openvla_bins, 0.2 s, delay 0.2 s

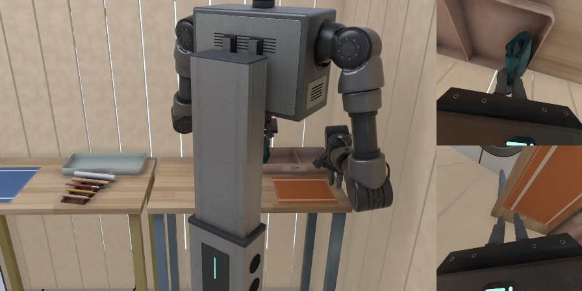R 426 139 1469, 14 82 55, -68 -33 65, 20. L 203 -16 1758, 13 64 76, -99 10 8, 10. Base. Camera 1600, 0 -92 -40

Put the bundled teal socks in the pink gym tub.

128 128 128 128 128 128 46 143 144 135 128 128 128 14 128 128 128
